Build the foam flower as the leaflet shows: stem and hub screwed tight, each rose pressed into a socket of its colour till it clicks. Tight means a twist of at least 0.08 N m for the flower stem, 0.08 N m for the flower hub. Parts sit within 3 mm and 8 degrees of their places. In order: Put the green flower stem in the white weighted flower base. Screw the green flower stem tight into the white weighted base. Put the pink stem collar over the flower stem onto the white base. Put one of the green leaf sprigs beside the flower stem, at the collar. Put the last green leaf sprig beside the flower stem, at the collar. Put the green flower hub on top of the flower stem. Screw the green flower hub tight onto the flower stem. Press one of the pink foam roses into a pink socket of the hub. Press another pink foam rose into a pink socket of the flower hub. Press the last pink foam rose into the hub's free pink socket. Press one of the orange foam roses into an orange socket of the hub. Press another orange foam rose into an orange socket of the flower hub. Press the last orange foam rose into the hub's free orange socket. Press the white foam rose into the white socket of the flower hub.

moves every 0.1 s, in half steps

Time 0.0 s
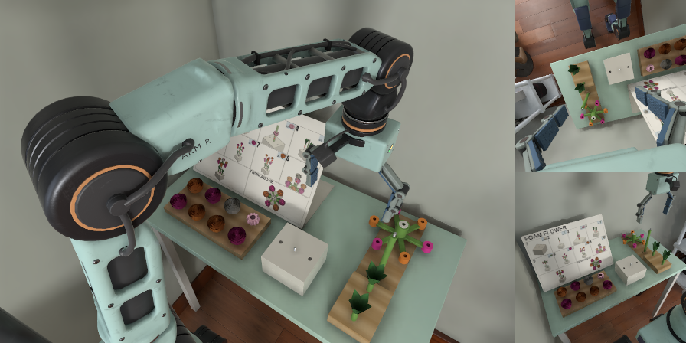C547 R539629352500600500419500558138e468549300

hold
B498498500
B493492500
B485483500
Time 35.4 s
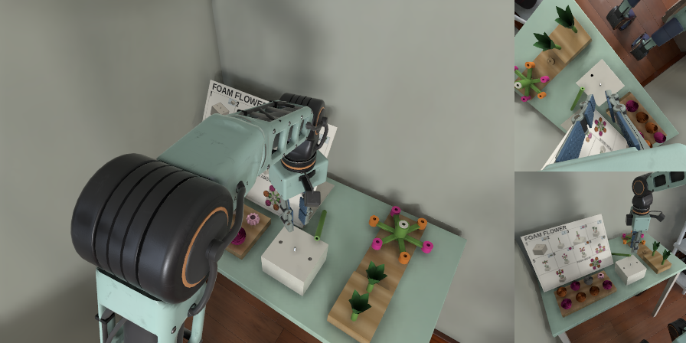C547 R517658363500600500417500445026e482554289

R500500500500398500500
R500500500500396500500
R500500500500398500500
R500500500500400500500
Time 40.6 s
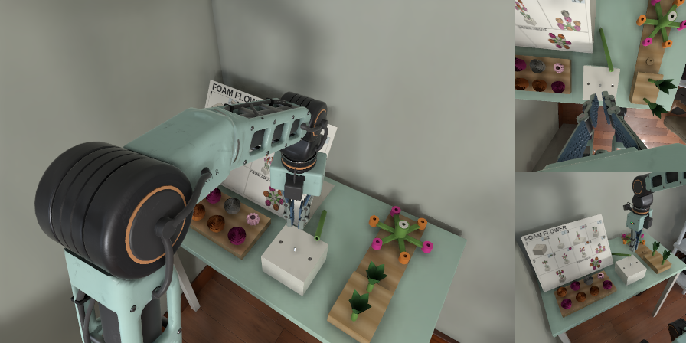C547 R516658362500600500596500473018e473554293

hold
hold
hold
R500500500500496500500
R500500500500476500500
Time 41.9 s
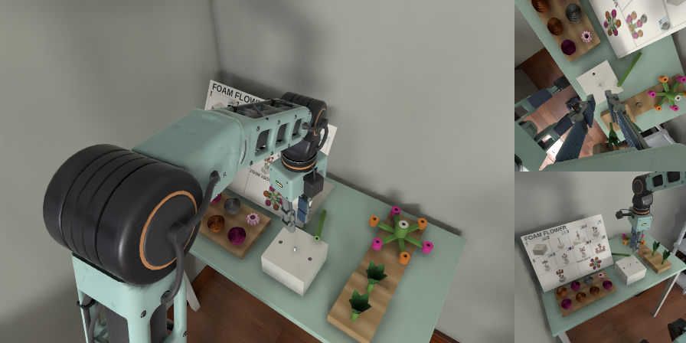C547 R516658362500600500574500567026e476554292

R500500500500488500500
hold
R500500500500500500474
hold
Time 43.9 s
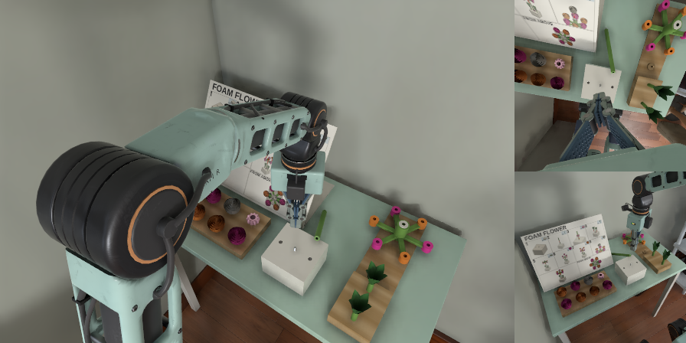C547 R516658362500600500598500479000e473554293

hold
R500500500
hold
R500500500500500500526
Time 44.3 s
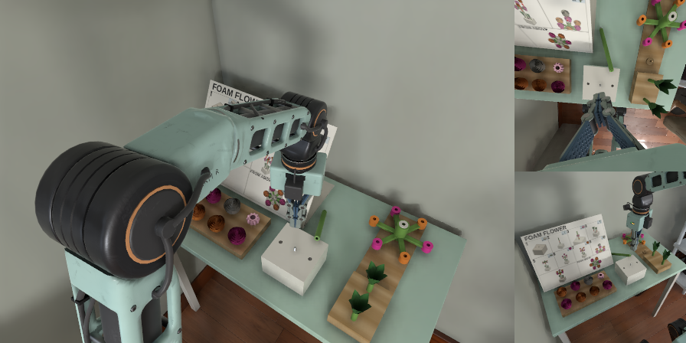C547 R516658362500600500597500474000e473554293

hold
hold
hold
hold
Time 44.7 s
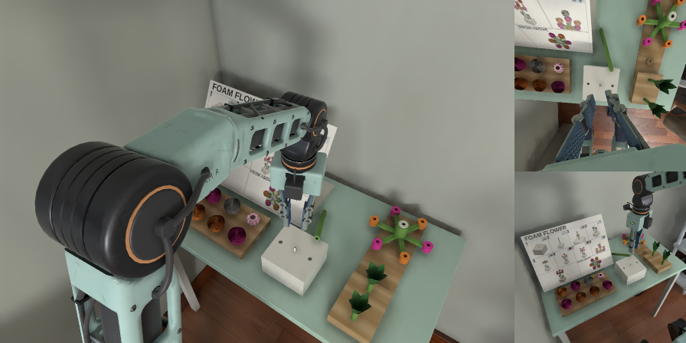C547 R516658362500600500596500474026e473554293

hold
R500500500500494500500
R500500500500468500500
R500500500500436500500
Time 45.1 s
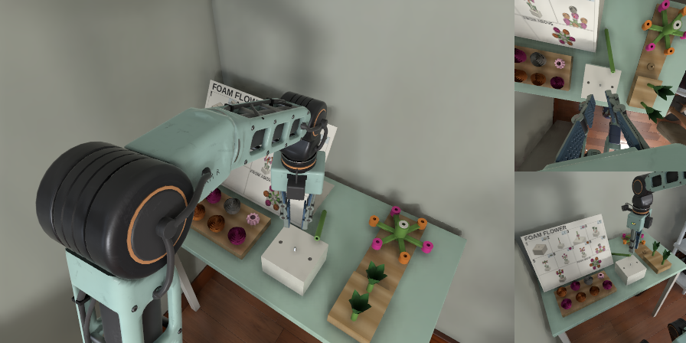C547 R516658362500600500599500490026e474554293

R500500500500410500500
R500500500500396500500
R500500500500392500500
R500500500500388500500
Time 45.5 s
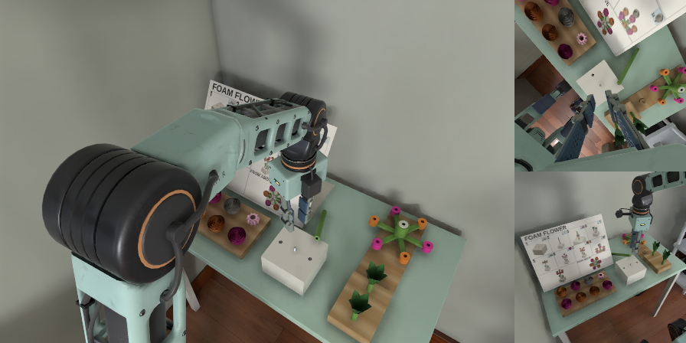C547 R516658362500600500578500562026e475554292

R500500500500390500500
R500500500500390500500
R501500499500390500500
R500500500500390500500
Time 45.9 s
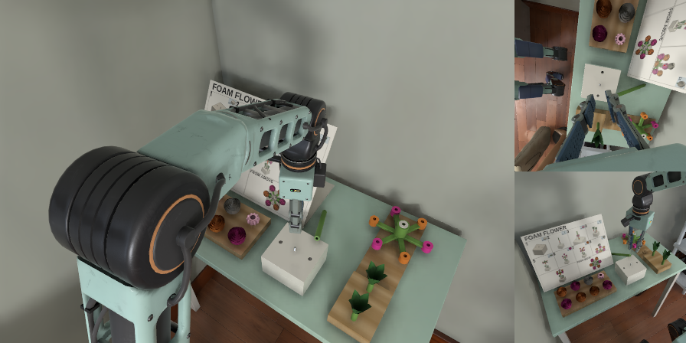C547 R516658362500600500506500600026e477554291

R500500500500388500500
R500500500500390500500
R500500500500392500500
R500500500500390500500
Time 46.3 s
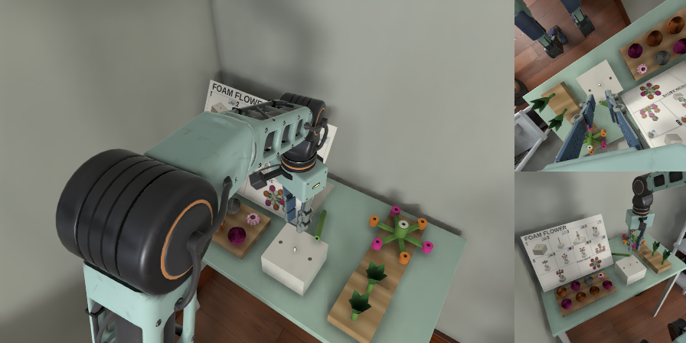C547 R517658362500600500431500572026e479554290

R500500500500390500500
R500500500500392500500
R500500500500402500500
R500500500499422499500
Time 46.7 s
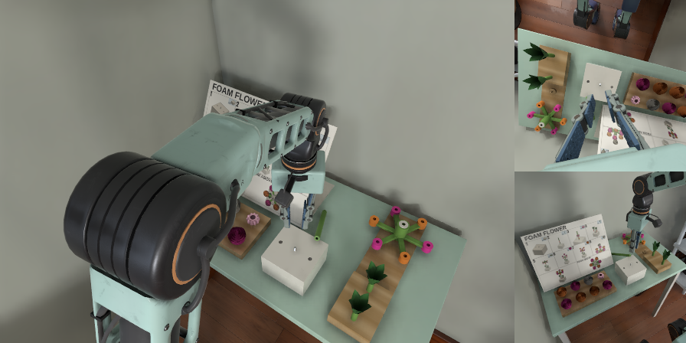C547 R517658362500600500400500505026e481554289

R500500500499454499500
hold
hold
R500500500500500500474
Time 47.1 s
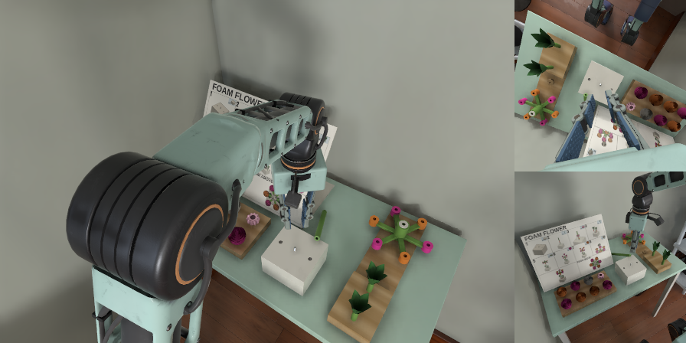C547 R517658362501600500400500491026e481554289

hold
hold
hold
hold
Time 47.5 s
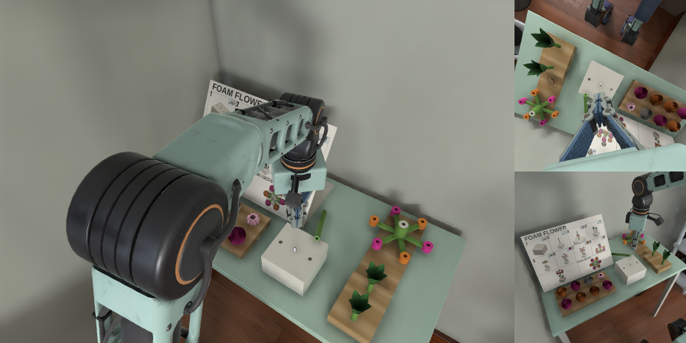C547 R517658362500600500400500491000e481554289

hold
R500500500500506500500
R500502500500530500500
R500502500500558500500
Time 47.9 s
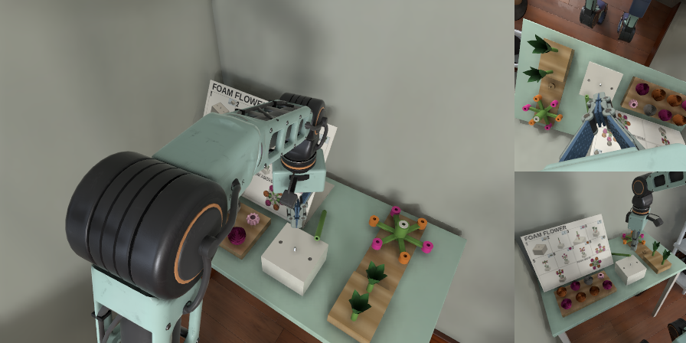C547 R517658362500600500400500506000e481554289

R500500500500580500500
R500500500500592500500
R499500501501596501500
R500500500501600501500
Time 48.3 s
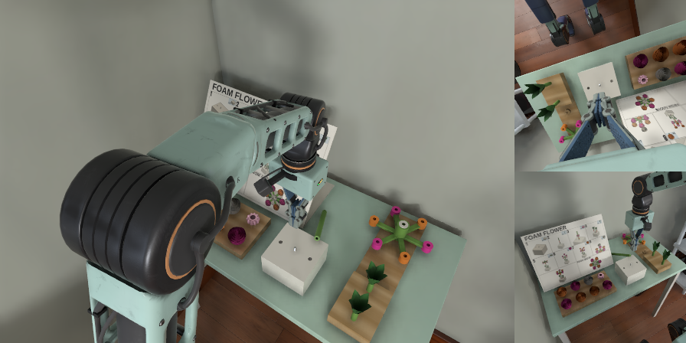C547 R517658362500600500427500568000e480554290

R501498499500600500500
R499500499500600500500
R500500500500598500500
R500500500500598500500
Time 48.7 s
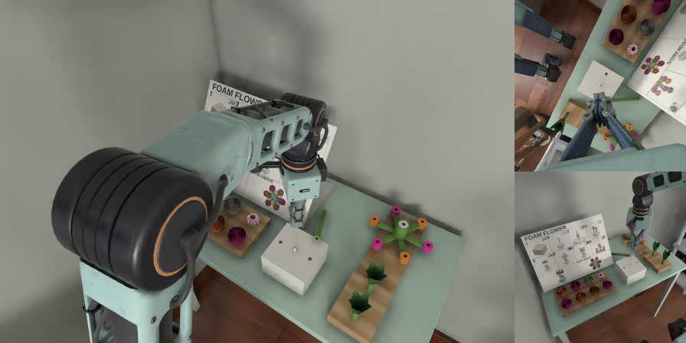C547 R517658362500600500484500599000e478554291

R500500500500600500500
R500500500500600500500
R500500500500598500500
R500500500500596500500
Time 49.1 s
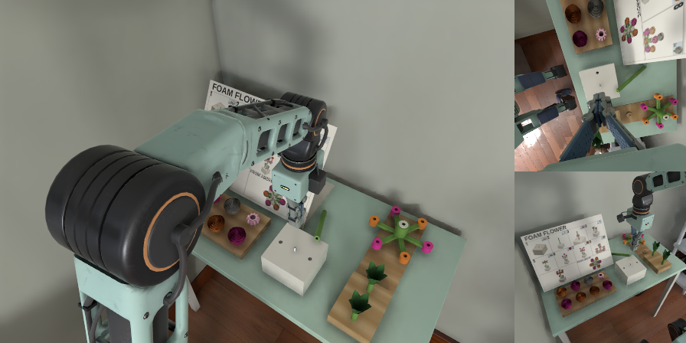C547 R516658362500600500562500578000e476554292

R500500500500586500500
R500500500500574500500
R500500500500564500500
R500500500500560500500
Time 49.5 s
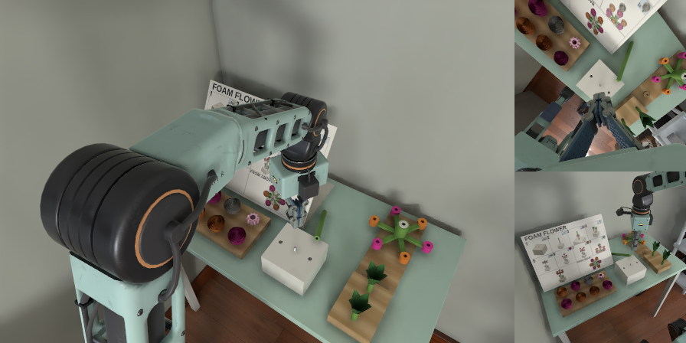C547 R516658362500600500594500534000e475554292

R500500500500568500500
R500500500500574500500
R500500500500568500500
R500500500500556500500
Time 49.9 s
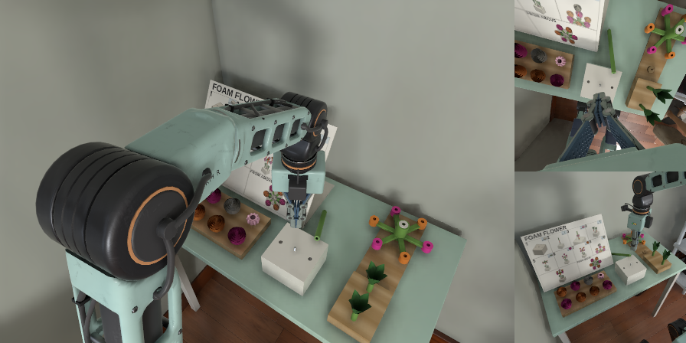C547 R516658362500600500599500484000e474554293

R500500500500534500500
hold
hold
R500500500500500500526
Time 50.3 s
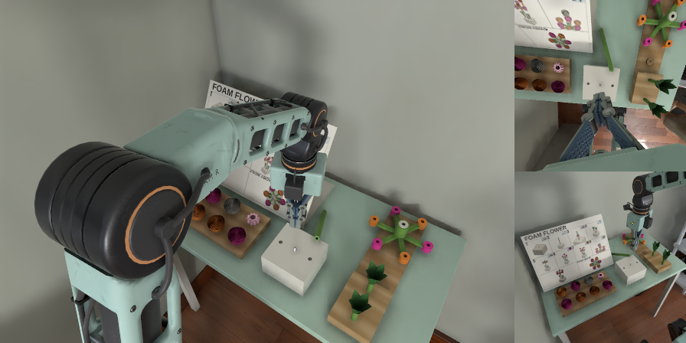C547 R516658362500600500597500474000e473554293

hold
hold
hold
hold
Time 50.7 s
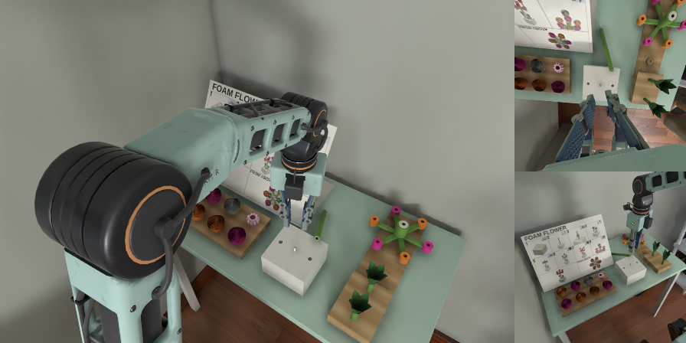C547 R516658362500600500596500474026e473554293

hold
R500500500500494500500
R500500500500468500500
R500500500500436500500
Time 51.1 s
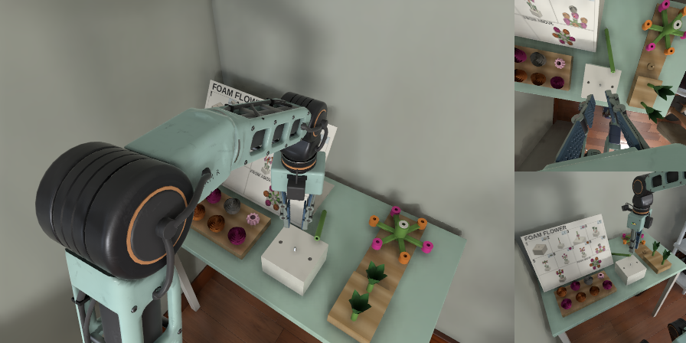C547 R516658362500600500600500490026e473554293

R500500500500410500500
R500500500500396500500
R500500500500392500500
R500500500500392500500
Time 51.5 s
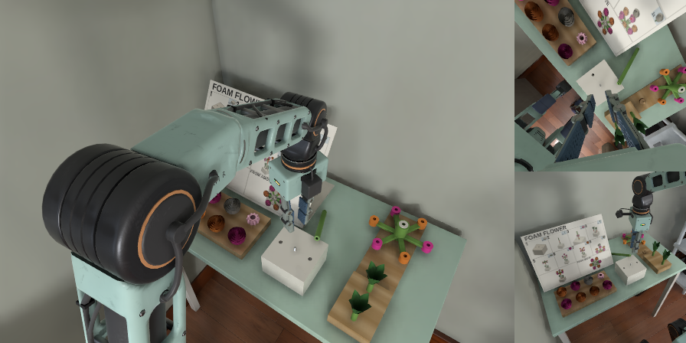C547 R516658362500600500578500562026e475554292

R500500500500390500500
R500500500500388500500
R500500500500390500500
R500500500500390500500
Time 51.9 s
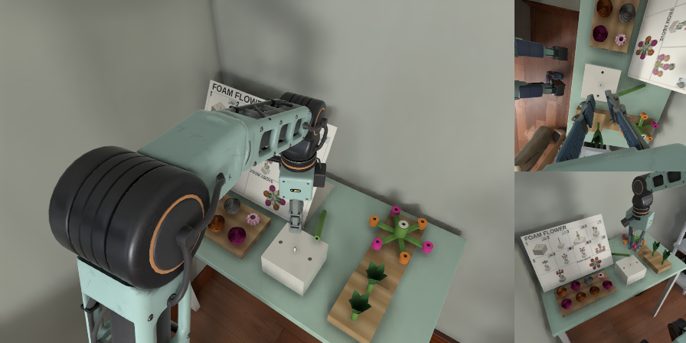C547 R516658362500600500517500599026e477554291

R500500500500390500500
R500500500500388500500
R500500500500390500500
R500500500500390500500
